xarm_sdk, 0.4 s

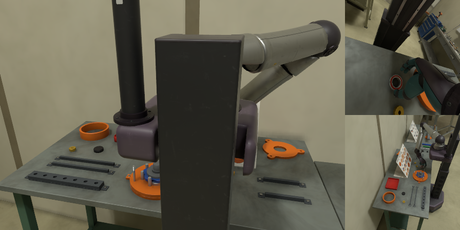R 212 18 43, 0 0 -100, -91 41 0, 58, tips 15 10 124, 23 84 125, 6 83 125, -10 40 66, -21 39 60. Base. Camera -562 -92 586, 89 28 -36, 29 -96 -1
arm.set_servo_cartesian([211.7, 17.9, 42.8, -180.0, 0.2, -114.0])
arm.set_gripper_position(517)
arm.move_thumb(14.7, 10.2, 124.4)
arm.move_index(23.3, 83.8, 125.4)
arm.move_middle(6.4, 83.5, 125.4)
arm.move_ring(-9.9, 40.1, 66.3)
arm.move_little(-21.4, 39.0, 60.1)
base.move(0.0, 0.0, 0.0)

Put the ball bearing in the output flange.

arm.set_servo_cartesian([213.9, 17.5, 15.6, -179.9, -0.3, -114.0])
arm.set_gripper_position(520)
arm.move_thumb(14.8, 9.9, 124.4)
arm.move_index(23.3, 84.0, 125.4)
arm.move_middle(6.4, 83.4, 125.5)
arm.move_ring(-9.9, 40.0, 66.4)
arm.move_little(-21.2, 39.1, 60.2)
base.move(0.0, 0.1, 0.0)
